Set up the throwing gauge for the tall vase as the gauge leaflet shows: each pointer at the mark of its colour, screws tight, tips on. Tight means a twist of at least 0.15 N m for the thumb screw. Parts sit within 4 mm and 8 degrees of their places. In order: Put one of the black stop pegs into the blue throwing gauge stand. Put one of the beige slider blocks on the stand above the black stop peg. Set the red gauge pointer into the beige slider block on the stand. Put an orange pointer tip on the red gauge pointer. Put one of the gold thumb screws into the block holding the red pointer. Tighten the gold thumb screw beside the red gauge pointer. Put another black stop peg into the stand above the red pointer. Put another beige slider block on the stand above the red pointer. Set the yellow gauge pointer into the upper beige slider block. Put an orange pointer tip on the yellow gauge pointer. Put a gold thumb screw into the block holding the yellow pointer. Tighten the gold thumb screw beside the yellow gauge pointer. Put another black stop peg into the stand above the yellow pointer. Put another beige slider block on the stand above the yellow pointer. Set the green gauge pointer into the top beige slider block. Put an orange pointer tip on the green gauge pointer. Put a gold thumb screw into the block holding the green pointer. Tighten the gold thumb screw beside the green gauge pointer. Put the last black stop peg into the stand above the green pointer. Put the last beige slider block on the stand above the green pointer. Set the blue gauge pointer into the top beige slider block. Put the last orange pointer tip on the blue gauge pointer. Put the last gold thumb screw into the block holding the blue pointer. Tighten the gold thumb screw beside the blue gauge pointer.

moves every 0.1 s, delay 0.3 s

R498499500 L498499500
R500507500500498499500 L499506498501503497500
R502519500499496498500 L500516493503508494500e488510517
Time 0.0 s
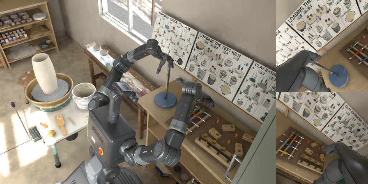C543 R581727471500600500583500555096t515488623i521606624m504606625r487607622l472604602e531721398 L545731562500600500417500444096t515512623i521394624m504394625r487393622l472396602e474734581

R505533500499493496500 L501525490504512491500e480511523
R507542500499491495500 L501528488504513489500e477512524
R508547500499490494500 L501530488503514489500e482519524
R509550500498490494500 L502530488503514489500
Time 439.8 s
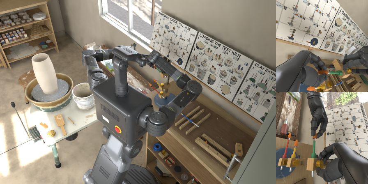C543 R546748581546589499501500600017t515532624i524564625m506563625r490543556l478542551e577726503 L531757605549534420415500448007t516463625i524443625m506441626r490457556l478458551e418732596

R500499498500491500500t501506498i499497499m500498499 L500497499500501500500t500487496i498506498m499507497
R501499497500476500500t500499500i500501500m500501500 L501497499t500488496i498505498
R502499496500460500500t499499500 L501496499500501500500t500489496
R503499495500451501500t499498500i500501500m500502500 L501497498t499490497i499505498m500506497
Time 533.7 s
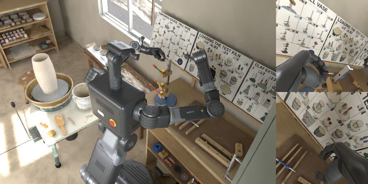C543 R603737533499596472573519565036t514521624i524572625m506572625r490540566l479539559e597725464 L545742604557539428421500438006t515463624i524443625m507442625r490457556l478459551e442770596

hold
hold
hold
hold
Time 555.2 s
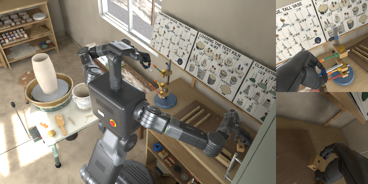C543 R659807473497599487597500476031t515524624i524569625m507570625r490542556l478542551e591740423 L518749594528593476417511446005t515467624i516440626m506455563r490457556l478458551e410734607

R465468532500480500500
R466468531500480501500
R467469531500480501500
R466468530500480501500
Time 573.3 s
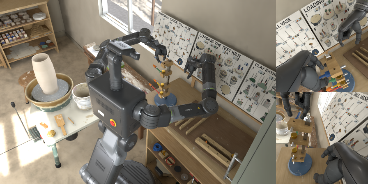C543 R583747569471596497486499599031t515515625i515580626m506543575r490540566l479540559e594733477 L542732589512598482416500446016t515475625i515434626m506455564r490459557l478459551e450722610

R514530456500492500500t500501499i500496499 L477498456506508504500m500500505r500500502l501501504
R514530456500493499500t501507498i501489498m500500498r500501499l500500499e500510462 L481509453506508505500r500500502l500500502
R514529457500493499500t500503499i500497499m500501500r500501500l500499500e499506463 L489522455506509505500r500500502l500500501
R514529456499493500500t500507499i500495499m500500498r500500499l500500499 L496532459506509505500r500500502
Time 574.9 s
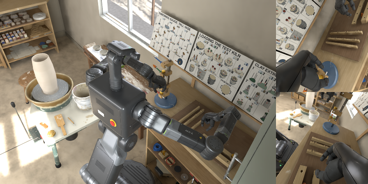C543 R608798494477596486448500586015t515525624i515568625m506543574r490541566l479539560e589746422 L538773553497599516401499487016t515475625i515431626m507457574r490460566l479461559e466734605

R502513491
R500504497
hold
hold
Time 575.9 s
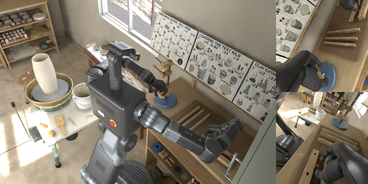C543 R612809482479597485441500581015t515525624i515568625m506543574r490541566l479539560e587748419 L539779552498598519401500490016t515475625i515431626m507457574r490460566l479461559e467738604

hold
R498499500
hold
R498506501500496500500 L498499500
R498513501500492500500
R497516501500492501500
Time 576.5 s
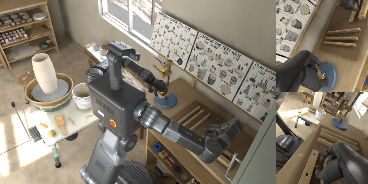C543 R612809483479597485442500581015t515525624i515568625m506543574r490541566l479539560e587748419 L539779553498598519401500490016t515475625i515431626m507457574r490460566l479461559e467738604

R498514500499496501500
R498513500
R498512499499500501500t500502500i500499500
R498508499t500505500i500496500
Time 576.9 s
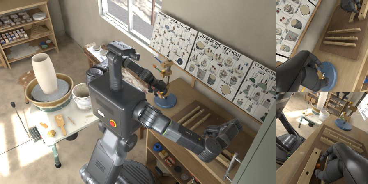C543 R612813483480597484436500577015t515525624i515568625m506543574r490541566l479539560e587751422 L539779552498598519401500490016t515475625i515431626m507457574r490460566l479461559e467738604

Rt500505500i500496500
R498499500500500499500t500505500i500496500
Rt500504500i500495500
Rt500504500i500495500
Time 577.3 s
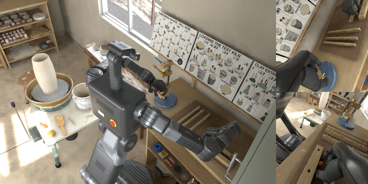C543 R611819483478596482435499576013t515527624i515566625m506543574r490541566l479539560e587754425 L539779553498598519401500490016t515475625i515431626m507457574r490460566l479461559e467738604

R499499500501500499500t500504500i501495500
Rt500502499i500498499
Rt500506498i501494498m500500498r500500498l500500498
R499499500500500499500t500507498i501493498m500500497r500500497l501500497
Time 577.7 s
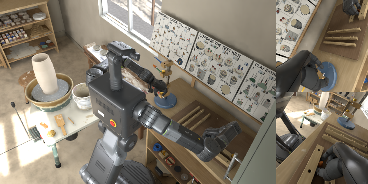C543 R611819483479596482434500576005t515532625i515561626m506543574r490541566l479539560e587754424 L539779553498598519401500490016t515475625i515431626m507457574r490460566l479461559e467738604

R499498500i501493498m500500497
R499496500m500500497r500500497l501501497
R499493500m500500497r500500497
R500490501t501507498m500500497l500500498
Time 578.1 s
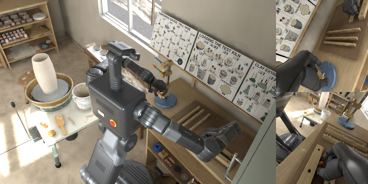C543 R611819483479596483434500576004t515533624i516560625m506543573r490541565l478539559e587753424 L539779553498598519401500490016t515475625i515431626m507457574r490460566l479461559e467738604

R500488501m500500497r500500497l500500498e502493498
R501485502
R501482502m500500497r499501498l500501498
R501481502
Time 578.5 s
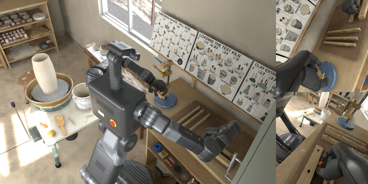C543 R611818483480596483434500576004t515533624i516560625m506544569r491540561l479540555e587753423 L539779553498598519401500490016t515475625i515431626m507457574r490460566l479461559e467738604

R501481502
R500487501m500501499r500501499
hold
hold
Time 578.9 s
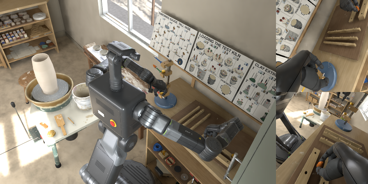C543 R612811484480597483434500576004t515533624i516560625m506544566r490541558l479541553e588750423 L539779553498598519401500490016t515475625i515431626m507457574r490460566l479461559e467738604

hold
R492495511
R486491522500501500500
R478488533
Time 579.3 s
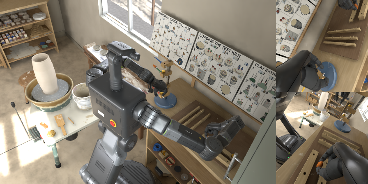C543 R613808484480596483435500576004t515533624i516560625m506545565r490542558l479541552e588749423 L539779553498598519401500490016t515475625i515431626m507457574r490460566l479461559e467738604

R473488537501502499500
R468489540501502500500
R466492539500502500500e503503514
R465495538500502500500e502506516
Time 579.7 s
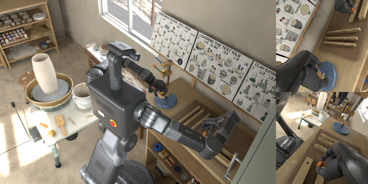C543 R607805494480596483435500576004t515533624i516560625m506545565r490542558l479541552e589750425 L539779553498598519401500490016t515475625i515431626m507457574r490460566l479461559e467738604

R464497538500502500500e501509517
R463500537500502501500e500512520
R462501537e500511522
R462502537501502500500
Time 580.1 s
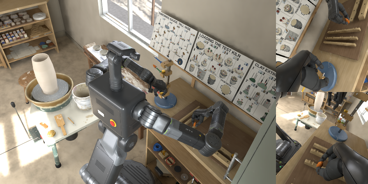C543 R595803508480597483437500578004t515533624i516560625m506545565r490542558l479541552e590752431 L539779553498598519401500490016t515475625i515431626m507457574r490460566l479461559e467738604

R463505537
R465508535501502500500
R468512532500502500500
R475516525
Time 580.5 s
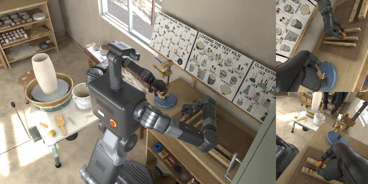C543 R579804526479596484439500580004t515533624i516560625m506545565r490542558l479541552e590757440 L539779553498598519401500490016t515475625i515431626m507457574r490460566l479461559e467738604

R484517516500501500500
R492511507
hold
R499499500
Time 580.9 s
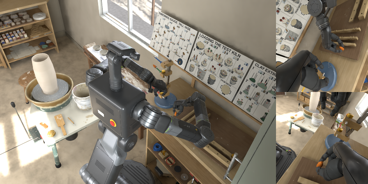C543 R567809538478596484441500581004t515533624i516560625m506545565r490542558l479541552e588763451 L539779553498598519401500490016t515475625i515431626m507457574r490460566l479461559e467738604

hold
hold
R499507500
R499515500501500500500
R499516499
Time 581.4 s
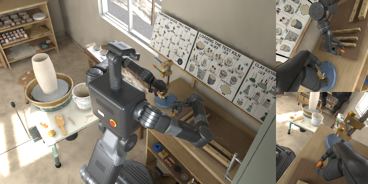C543 R566812539478596484441500581004t515533624i516560625m506545565r490542558l479541552e587764452 L539779553498598519401500490016t515475625i515431626m507457574r490460566l479461559e467738604

R499513499
R499509500
R499506500
hold
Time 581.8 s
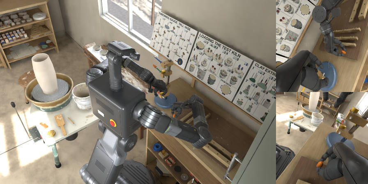C543 R566816539478596485441499581004t515533624i516560625m506545565r490542558l479541552e586766452 L539779553498598519401500490016t515475625i515431626m507457574r490460566l479461559e467738604

hold
hold
Lt500501500i500498500m500500501
Lt500509501i500489501m499499510
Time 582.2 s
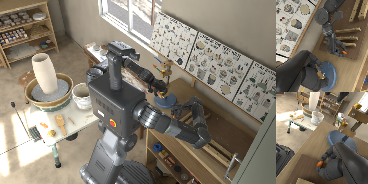C543 R566819539478596485441499581004t515533624i516560625m506545565r490542558l479541552e585767453 L539779553498598519401500490016t515475625i515431626m507457574r490460566l479461559e467738604

Lt500522502i504476502m498486535
Lt500530500i504470499m497457547
Lt500527497i506478497m499443536
Li506488497m502459516
Lm503476501
hold
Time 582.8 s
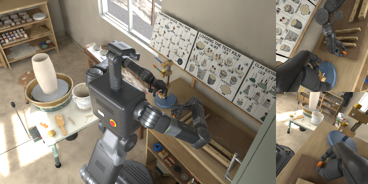C543 R566819539478596485441499581004t515533624i516560625m506545565r490542558l479541552e585767453 L539779553498598519401500490057t515496626i518407627m504442611r490460566l479461559e467738604

Lm500494499
Rt501504499i500497499 Lt500495501i500506501m500506500
Rt500499500i500499500 Lt500490501i500512501m500512500
Ri500501500 Lt500486501i500511500m500512500
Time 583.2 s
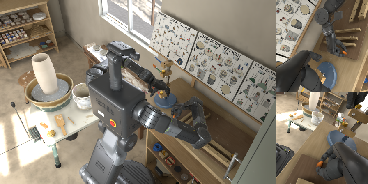C543 R566819539478596485441499581004t515533624i516560625m506545565r490542558l479541552e585767452 L539779553498598519401500490096t515512623i523395625m507395625r490460566l479461559e467738604

Rt500498500i500502500 Lt500488500i500506499m500512500
R499497500t500498500i500502500 Lt500488500i500507499m500512500
R499494500t500497500i500503500 Lt500488500i500511500m500512500
R499488500t500494500i500506500m500500502r500500502l500499502 Lt500488500i500511500m500512500
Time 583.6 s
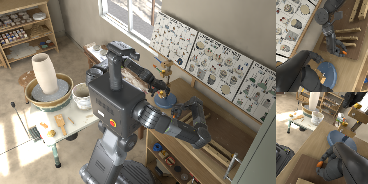C543 R566819539478596485441499581006t515532624i515561626m506545565r490542558l479541552e585767452 L539779553498598519401500490085t515504624i523406627m506403625r490460566l479461559e467738604

R499483499m500501504l500499503 Lt500489500i500511500m500512500
R500478499500502500500t500497500i499503500m500499506r500499506 Lt500491500i500512500m500511500
R501475498501505500500m500500504 Lt500492500i500510500m500505500
R506476495502510499500r500499505l500500502e507487483 Lt500497500m500504500
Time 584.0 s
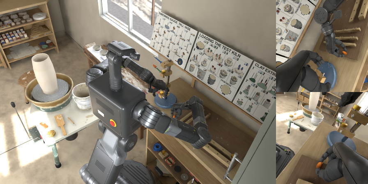C543 R566817539478596485441499581011t515528624i516565625m506545565r490542558l479541553e586767452 L539779553498598519401500490052t515486625i523418626m506420625r490460566l479461559e467738604

R513482488502515497500m500500502r500500502 Lt500497500m500502500
R520486482502518496500r500500502l500500502 L503504497501501500500t500497499i500503499m500503499
R525490478502519496500m500500502 L512512492503502501500t500498500i500501500m500501500
R530493475502519496500m500500502l500500502 L521522487505504501500
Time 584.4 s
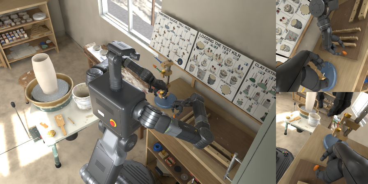C543 R567809539477597487445498584016t515525624i515568626m506544570r490541564l478540555e588763448 L539779553498598519401500490032t515477625i523430626m506430625r490460566l479461559e467738604

R533495473502520495500 L527529484507505500500m500499500
R533496473501519494500l501500501 L531533482508506500500
R533497473500519493500m500499501 L533534481509506500500
R532498473500519493500l501499501 L533534481509506499500e533512472
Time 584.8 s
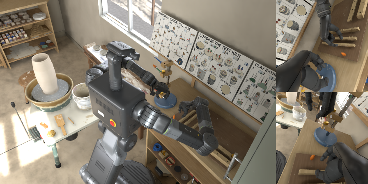C543 R578804530481598496471498596016t515525624i515568626m507544573r490541566l478540558e588757433 L544784550498597522400499493027t515475624i523432626m506432625r490460566l479461559e472740601

R531498473500519493500 L531531482508506499500e530510472
R531499474499519493500 L526529484507505499500e524511474
R530500474498519493500 L518526489506504499500
R529500474497518493500 L509518494504503498500
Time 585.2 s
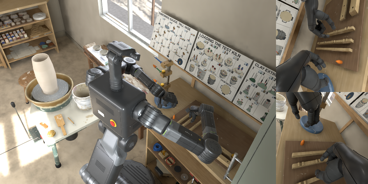C543 R592803519490599501499499600015t515525624i515568626m507543574r490541566l479539559e586749418 L557798543499594534400499501028t515475625i523432626m506432625r490460566l479461559e486746591

R528501474497518493500 L503509498
R527501475497519493500
R527501475496519493500
R527501474495519493500 L499499500500500500500
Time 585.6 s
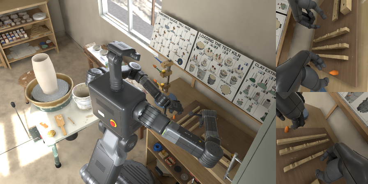C543 R606804508500600500525500597015t515525624i515568626m507543574r490540566l479539560e584741409 L566808538502591542400499507028t515475625i523432626m506432625r490460566l479461559e493750582

R526501475495519494500
R526501474495519494500
R525501473495519494500
R524501473495519494500
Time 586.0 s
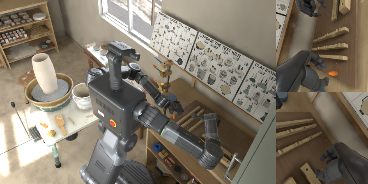C543 R616805498507600495547501588015t515525624i515568626m507543574r490540566l479539560e582737405 L566809538503591542400500507028t515475625i523432626m506432625r490460566l479461559e492751582

R525500472495519495500
R526500470494519496500
R526499468494519496500
R525498469495518496500
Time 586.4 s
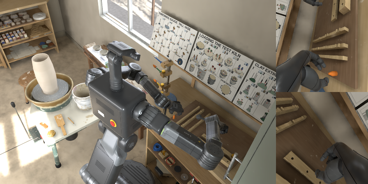C543 R627805487512598486569502572015t515525624i515568626m507543574r490540566l479539560e581735404 L566809538503591542400500507028t515475625i523432626m506432625r490460566l479461559e493751582

R522497473496515497500
R516497481497511498500 L498499500
R507498492
hold
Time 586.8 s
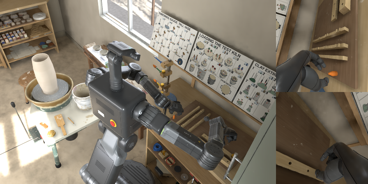C543 R639806472512596474588502548015t515525624i515568626m507543574r490540566l479539560e581735404 L566809538503591542400500507028t515475625i523432626m506432625r490460566l479461559e493751582

hold
hold
R498499500
hold
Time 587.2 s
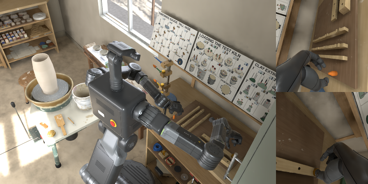C543 R644805467511595470592502539015t515525624i515568626m507543574r490540566l479539560e581735404 L566809538503591542400500507028t515475625i523432626m506432625r490460566l479461559e492751582

R498499500
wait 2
L498506500
L497514501
L497517500501500500500
L498514500
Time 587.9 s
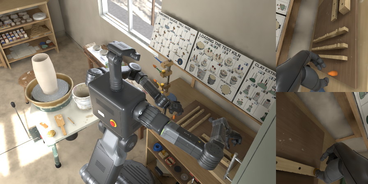C543 R644805467511595470592502539015t515525624i515568626m507543574r490540566l479539560e581735404 L566809538503591542400500507028t515475625i523432626m506432625r490460566l479461559e492751582

L499513500502500500500
L499512500t500496500i500504500m500502500
L499508500t500494500i500506500m500504500
Li500506500m500504500
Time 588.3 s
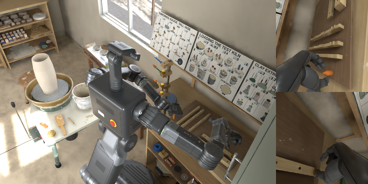C543 R644805467511595470592502539015t515525624i515568626m507543574r490540566l479539560e581735404 L566815538503590543400500507028t515475625i523432626m506432625r490460566l479461559e492754581

Lt500495500i500506500m500505500
L498499500499500499500t500495500i500506500m500505500
Lt500495500i500506500m500505500
L499499500499500500500t500499499i500503499m500505500
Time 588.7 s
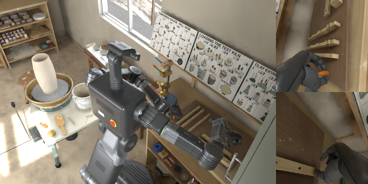C543 R644805467511595470592502539015t515525624i515568626m507543574r490540566l479539560e581735404 L566819538503590544400500507020t515470625i523437626m506434625r490460566l479461559e492756580

Lt500500499i500501499m500505500
Lt501494498i500504499m500501499
L499499501499500500500t501488498i499505499m500501499r500500497l500500498
L499498501t501491498i499504499m500500499e502496501
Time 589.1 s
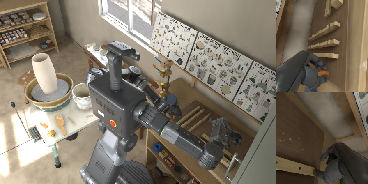C543 R644805467511595470592502539015t515525624i515568626m507543574r490540566l479539560e581735404 L566819538503590543400500507011t515467625i524442626m506440625r490460566l479461559e491756580

L499496501r500500497l501500497
L499492500m500502499r500500497
L499487500t501494499l500499498
L499484500
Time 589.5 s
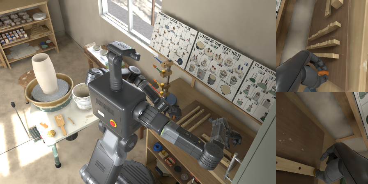C543 R644805467511595470592502539015t515525624i515568626m507543574r490540566l479539560e581735404 L566819538503591542400500507009t515466625i524443626m507440625r490460564l479461558e491756580

L499480500r500499498l500499498
L499478500t501493498
L498485500i499505499m499503499
Lr499499499
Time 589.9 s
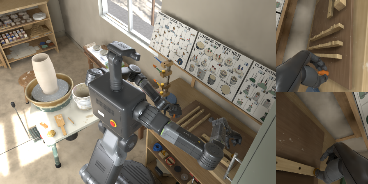C543 R644805467511595470592502539015t515525624i515568626m507543574r490540566l479539560e581735404 L566815538503591542400500507010t515466625i524442626m507440625r490460561l479460555e492754581

L499498500
Lt501493498i499505498l500500499
Lr500499499
Rt500499500i500502500m500500501 Lt501492498
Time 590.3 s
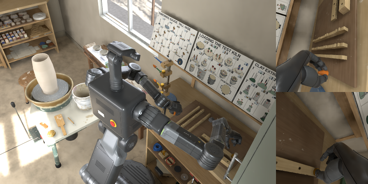C543 R644805467511595470592502539015t515525624i515568626m507543574r490540566l479539560e581735404 L566809538503591542400500507009t515465625i524443626m506440625r490459559l479459554e492751582

Rt500491502i500511502m499501511
Rt500478502i504524502m498514534
Rt500469499i504530499m497543546
Rt500473497i506523497m499557536
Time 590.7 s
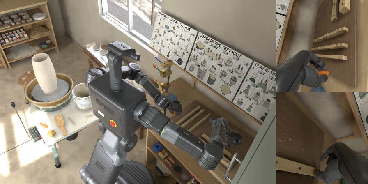C543 R644805467511595470592502539016t515525624i515568626m507543574r490540566l479539560e581735404 L566809538503591542400500507009t515466625i524443626m506441625r490458558l478459553e492751582

Rt500483497i506514497m502541516
Rm503524501
hold
Rm500506499
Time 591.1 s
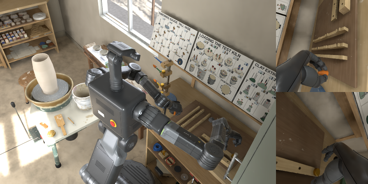C543 R644805467511595470592502539081t515495625i519600626m504582624r490540566l479539560e581735404 L566809538503591542400500507009t515465625i524443626m506440625r490458558l478459553e492751582

hold
Li499505498m500503498
hold
Lr500500499
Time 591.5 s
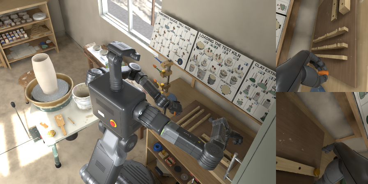C543 R644805467511595470592502539096t515488623i524605625m507606625r490540566l479539560e581735404 L566809538503591542400500507009t515465625i524443626m506440625r490458558l478459553e492751582

Ll500499499
hold
hold
hold
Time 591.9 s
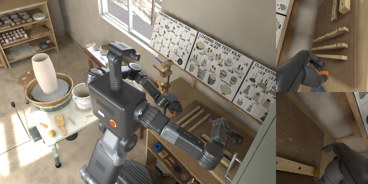C543 R644805467511595470592502539096t515488623i524605625m506607625r490540566l479539560e581735404 L566809538503591542400500507009t515466625i524443626m506441625r490458558l478459553e492751582

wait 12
R503502490498504499500t500507502i500498501m500498500 L489494505493497499500
R507506479497508498500t500512502i500492501m500493500 L478488509486495499500e477499522
R507509476497509498500t500516501i500488500m500488500 L471485512482493499500e468499528
R504508479498508498500i500489500m500488500 L471484512482493498500
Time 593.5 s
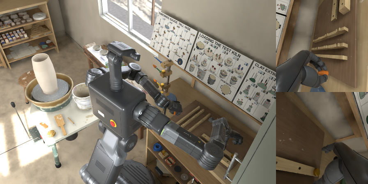C543 R644806467511595470592502539096t515488623i524605625m506606625r490540566l479539560e581735404 L566809538503591542400500507009t515466625i524443626m506441625r490458557l478459552e492751582

R501505487499505498500t500509499i500490499m500488500 L470486512482493498500
R500501495500502499500t500511500i500488500m500488500 L470486513482493497500
Rt500514500i500488500m500488500 L471487514483493497500
Rt500512500i500488500m500488500 L471487516482493497500
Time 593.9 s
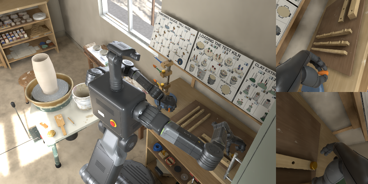C543 R646809457509593465596501528072t515505624i523591625m506593625r490540566l479539560e581735403 L555803542502598518400503497009t515466625i524443626m506441625r490458557l478459552e480751593

Rt500503500i500495500m500489500 L472487517482493496500e450498516
Rt500502500i500495500m500495500 L473488518482493495500e448496514
Rt500498500i501500500m500499500 L474488520483494495500
Rt500504500i500497500m500499500r500500499l500500499 L475489522483494495500
